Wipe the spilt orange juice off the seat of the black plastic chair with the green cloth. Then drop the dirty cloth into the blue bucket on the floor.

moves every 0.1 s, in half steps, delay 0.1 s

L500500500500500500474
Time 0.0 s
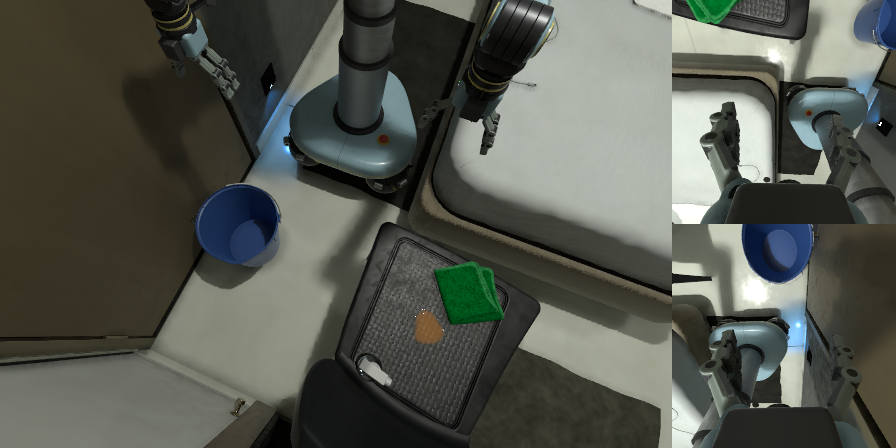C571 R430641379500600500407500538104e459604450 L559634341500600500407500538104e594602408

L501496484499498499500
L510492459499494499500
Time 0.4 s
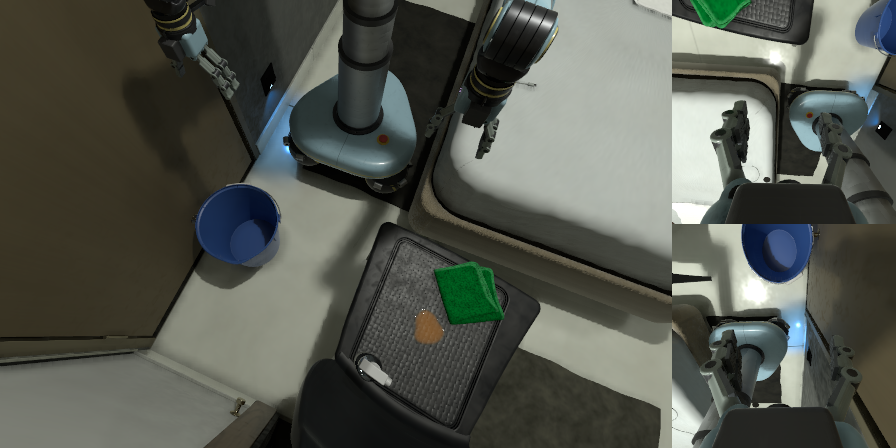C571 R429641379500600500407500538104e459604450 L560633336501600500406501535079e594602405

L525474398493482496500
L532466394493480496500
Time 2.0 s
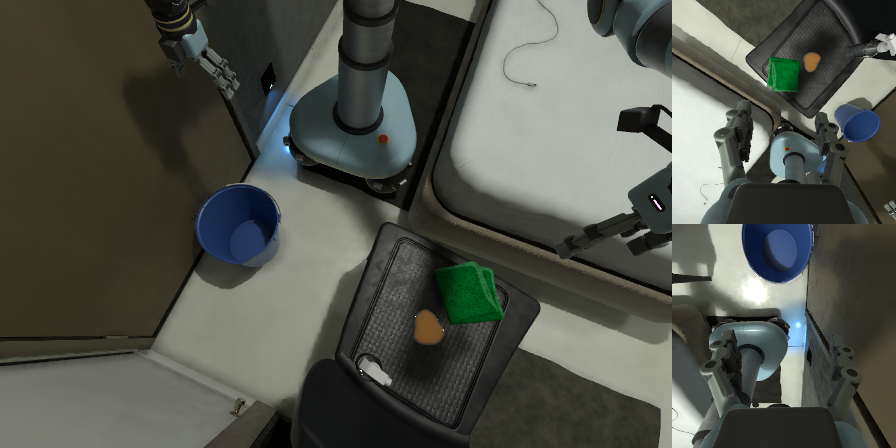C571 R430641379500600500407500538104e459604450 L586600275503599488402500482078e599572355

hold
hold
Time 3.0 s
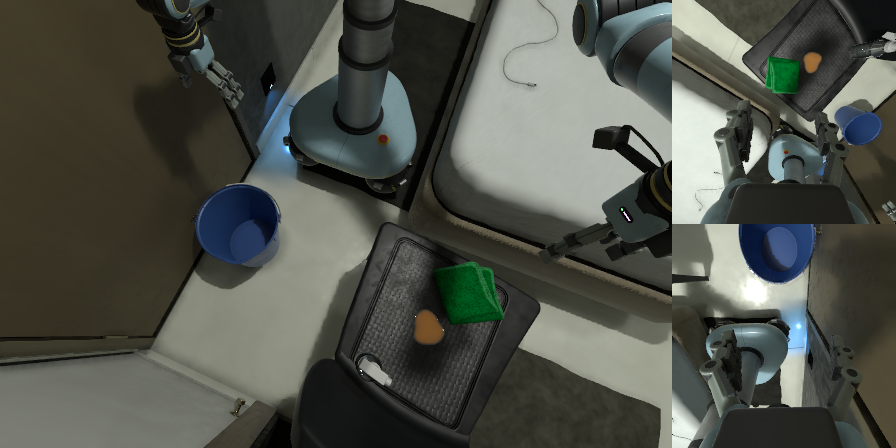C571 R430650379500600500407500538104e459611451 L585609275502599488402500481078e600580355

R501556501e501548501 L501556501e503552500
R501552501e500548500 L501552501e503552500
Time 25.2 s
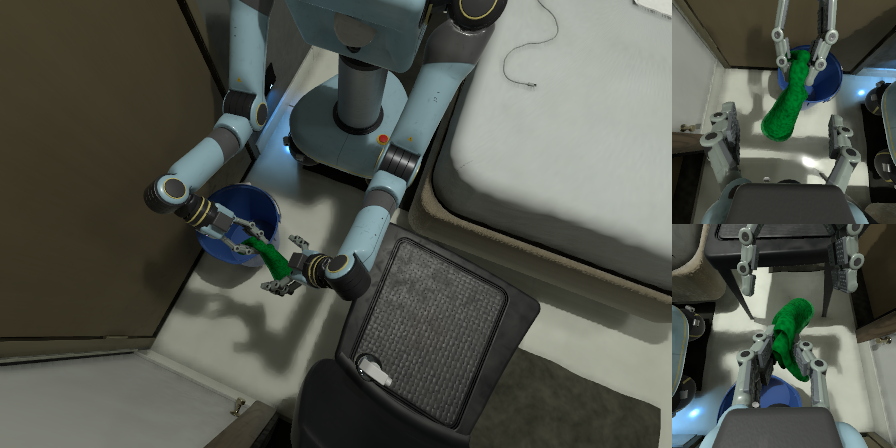C571 R453685299565571473461501408013e443670385 L470682287434571526537500593103e537666342

R425546559520528517500 L518480496
R424562571526538522500
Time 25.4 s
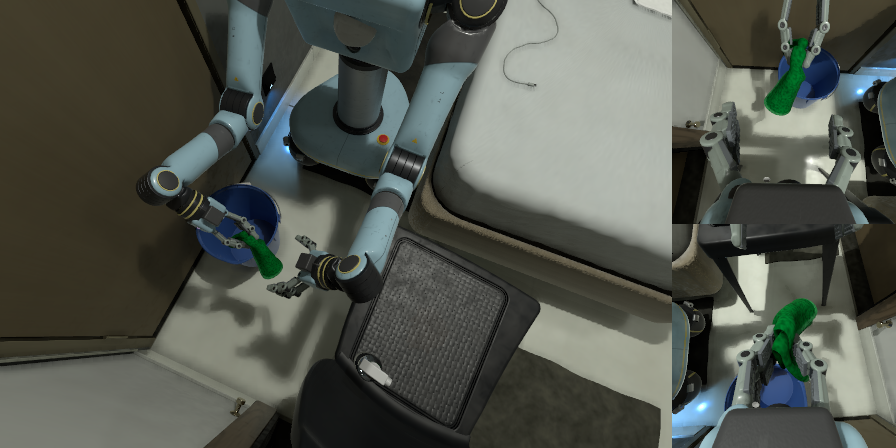C571 R446688304559576472455503411013e440672388 L473678286434571526537500593103e540665340

R426566578528542525500 L499500501
R431564584528546528500
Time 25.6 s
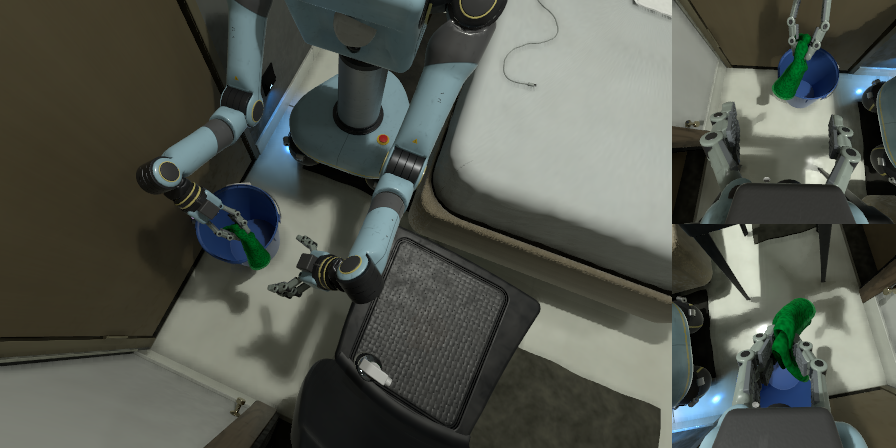C571 R439694311550582472443507418013e438676394 L473678286434571526537500593103e540665339

R433562585526548528500
R437562587523548528500
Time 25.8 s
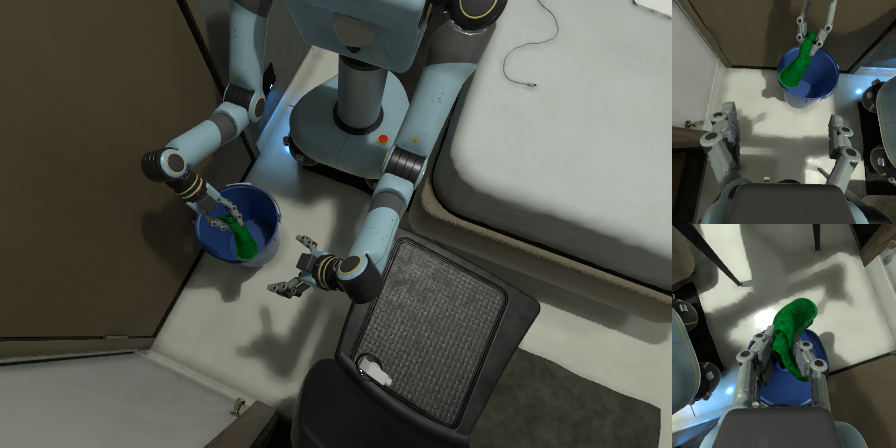C571 R432701319538589473431508428013e438680400 L473678286434571527537500593103e540665339

R438566585521548527500
R451578578519542524500
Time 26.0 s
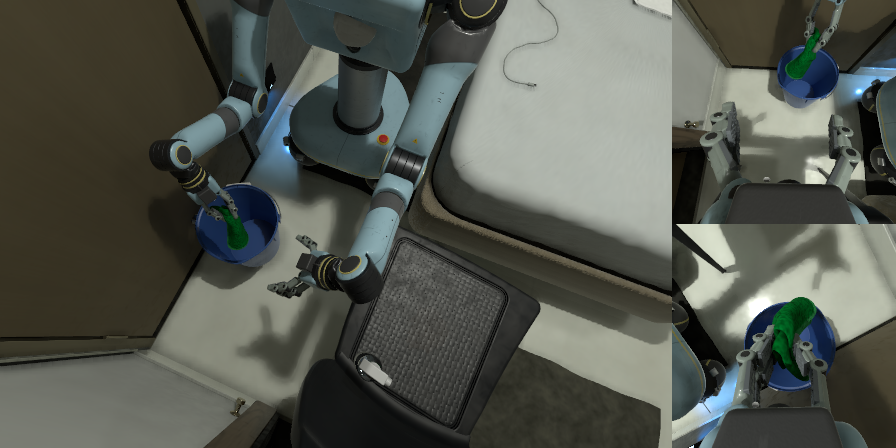C571 R426707328525594475420506441013e438684408 L473678286434571527537500593103e540665339

R464588565514534520500
R479584541510522513500
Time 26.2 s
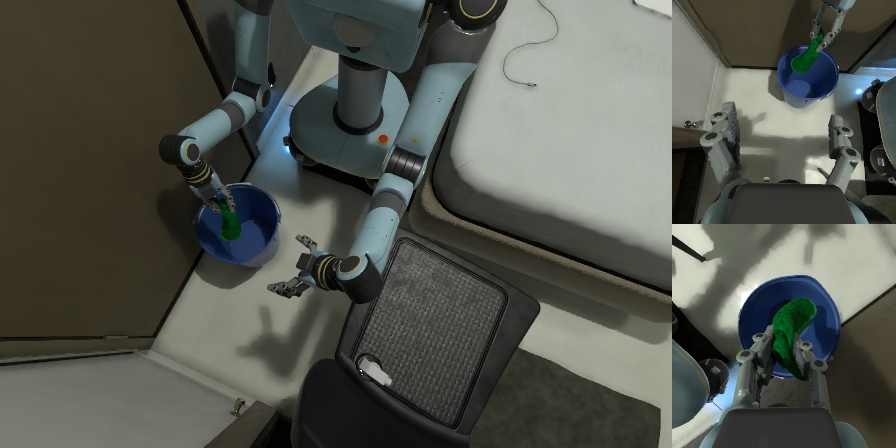C571 R421715335515596478412503452013e440688415 L473678286434571527537500593103e540665339

R490570518504512507500
R499542504
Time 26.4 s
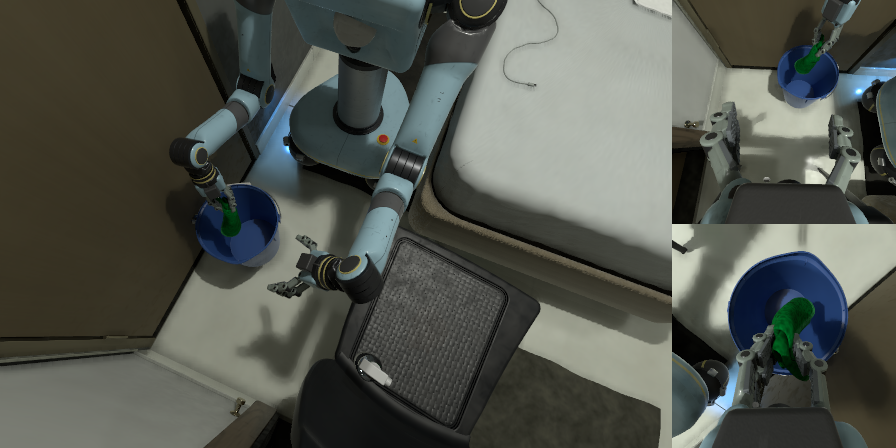C571 R419723339510597480409501458013e441690421 L473678286434571527537500593103e540665339

hold
hold
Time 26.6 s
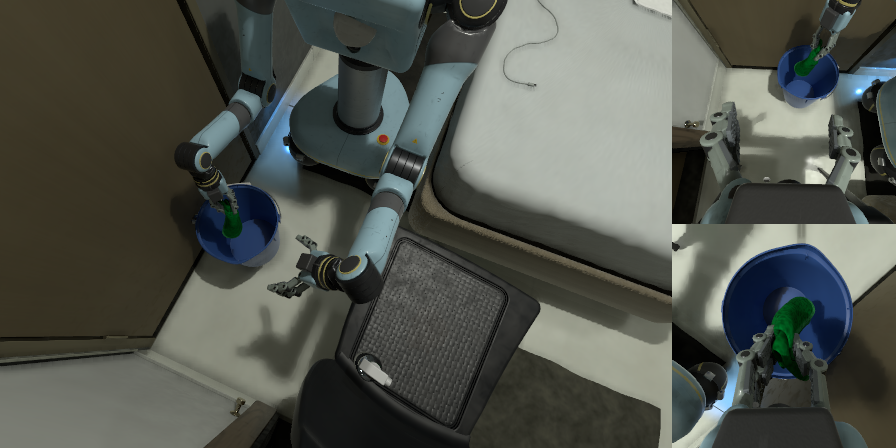C571 R419727339509598480409500459013e443690422 L473678286434571527537500593103e540665339

R500498500
hold
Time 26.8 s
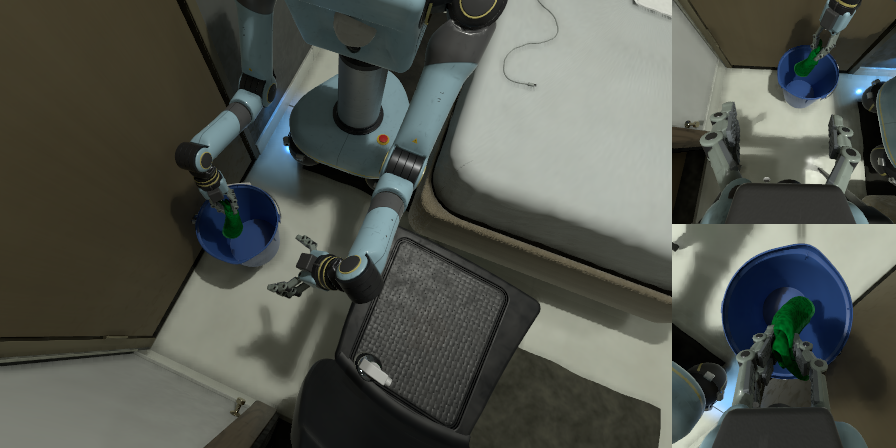C571 R419727339509598480409500459013e443690422 L473678286434571527537500593103e540665339

hold
hold
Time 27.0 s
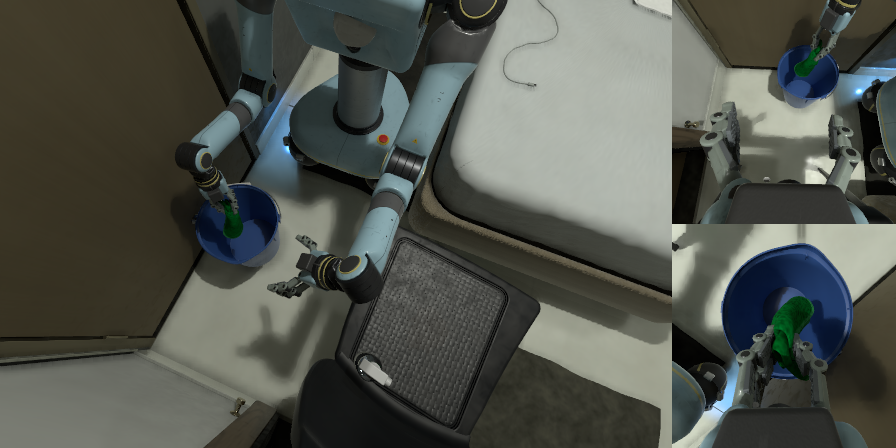C571 R419727339509598480409500459013e443690422 L473678286434571527537500593103e540665339

hold
R500498500500502500540
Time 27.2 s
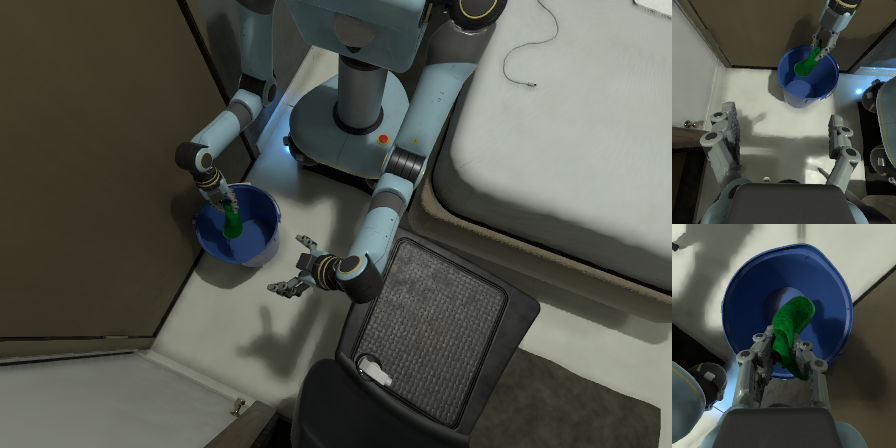C571 R419727339509598480409500459013e443690422 L473678286434571527537500593103e540665339

R500498500500502500540
R500498500500500500540
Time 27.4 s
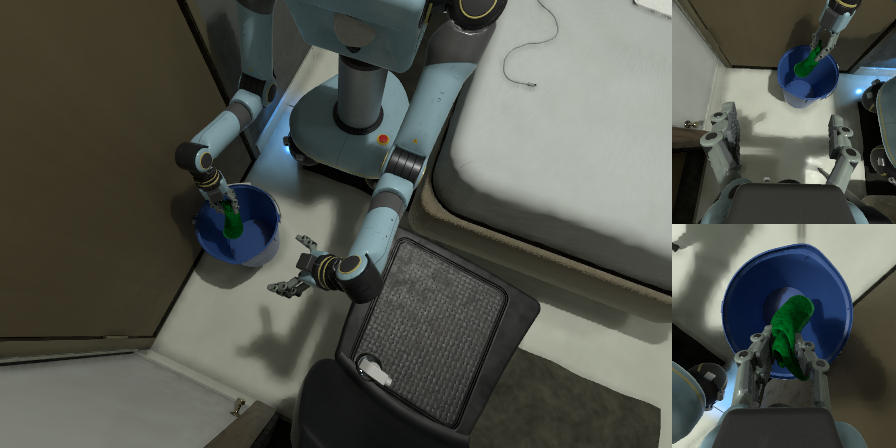C571 R419727339509598480409500459023e443690422 L473678286434571527537500593103e540665339

R500498500500500500540
R500500500500500500540
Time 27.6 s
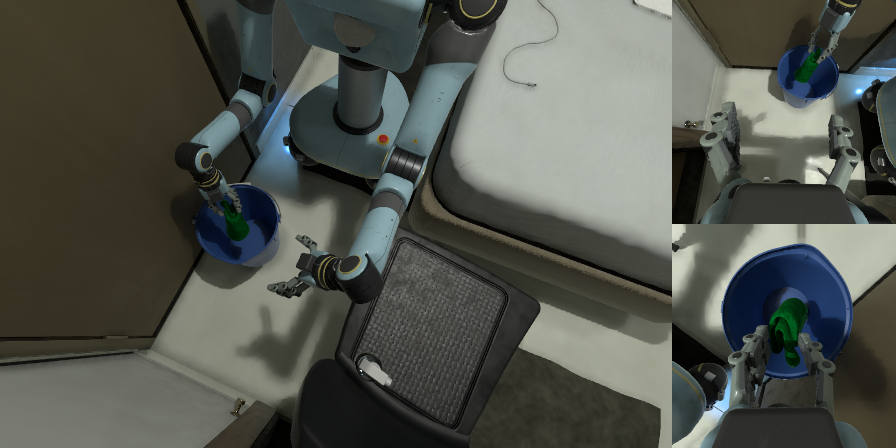C571 R419727339509598480409500459046e443690422 L473678286434571527537500593103e540665339

R500500500500500500540
R501500501499500501537
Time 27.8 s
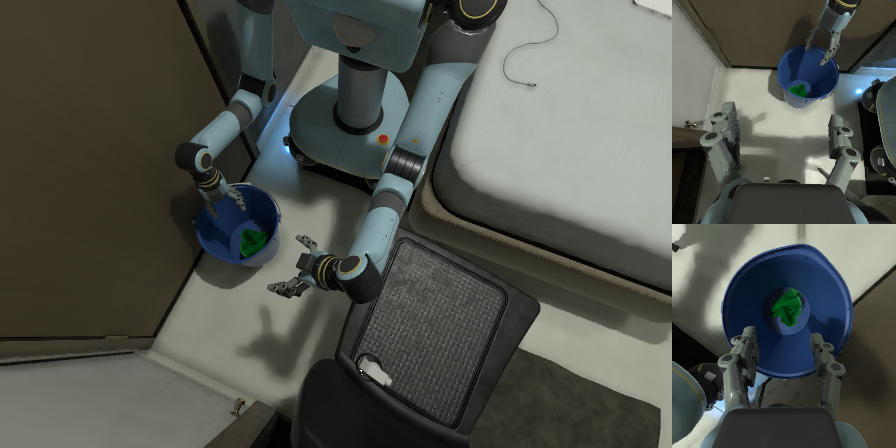C571 R419727339509598480409500459074e443690422 L473678286434571527537500593103e540665339

hold
hold
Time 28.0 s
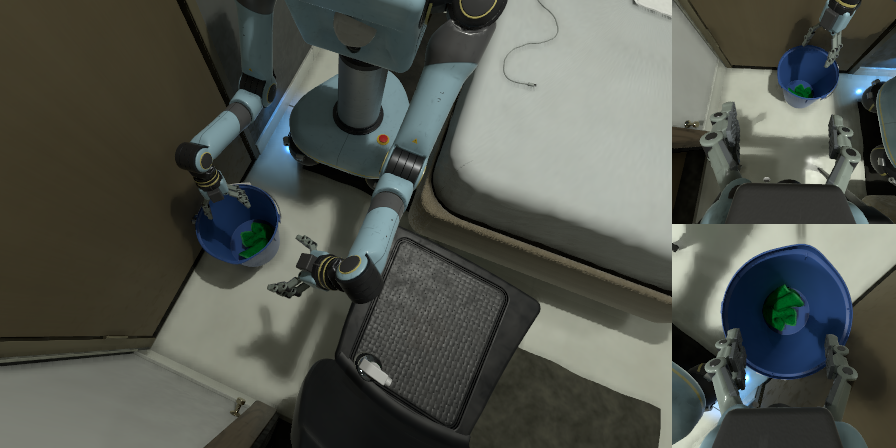C571 R419727339509597480409500459102e443690422 L473678286434571527537500593103e540665339

hold
hold
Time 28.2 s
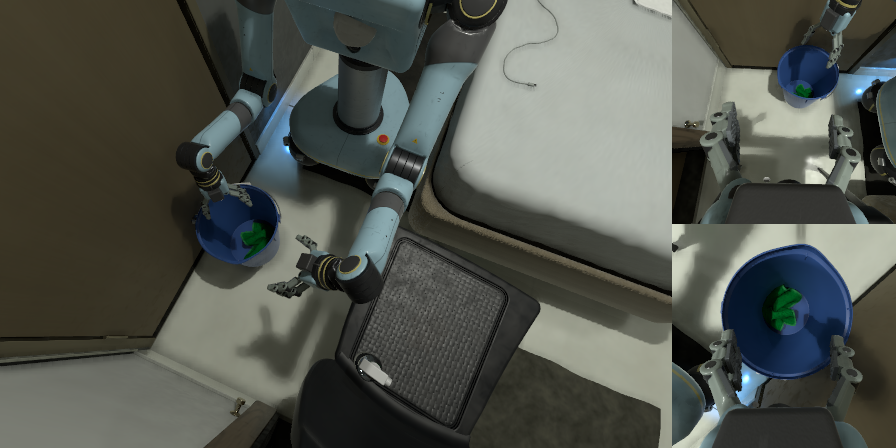C571 R419727339509597479409500459104e443690422 L473678286434571527537500593103e540665339

hold
hold
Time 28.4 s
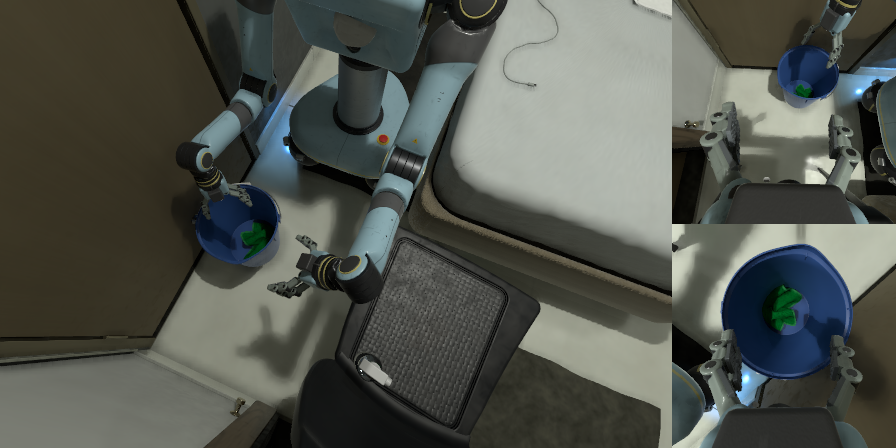C571 R419727339509597480409500459104e443690422 L473678286434571527537500593103e540665339

hold
R500498500
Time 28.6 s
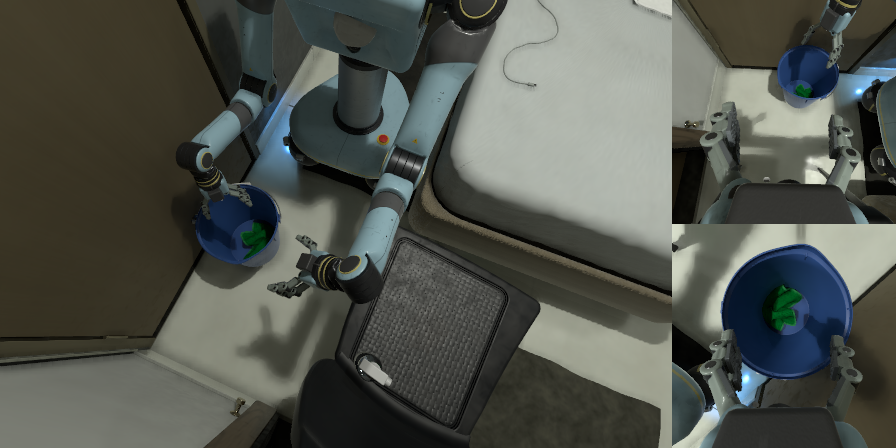C571 R419727339509597480409500459104e443690422 L473678286434571527537500593103e540665339

R497472503
R493432504
